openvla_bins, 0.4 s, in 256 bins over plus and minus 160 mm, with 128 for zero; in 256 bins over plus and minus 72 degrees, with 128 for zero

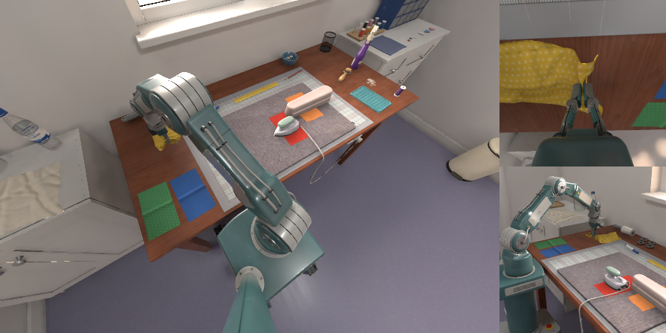R -374 -121 766, 0 49 87, 54 73 -41, 2. Base. Camera 665, 0 -48 -87

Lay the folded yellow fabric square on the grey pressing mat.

123 105 106 128 131 131 15 128 128 128
